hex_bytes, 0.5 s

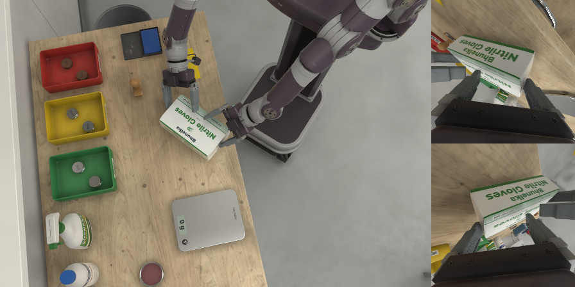R -112 1198 480, 6 66 -75, 88 -39 -28, 94. L 1 1203 397, -73 67 -12, 48 39 -78, 94. Camera 2199, 0 96 28, 100 0 0

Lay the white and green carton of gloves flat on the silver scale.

78A84E78E8008008000007837B478C800800800000
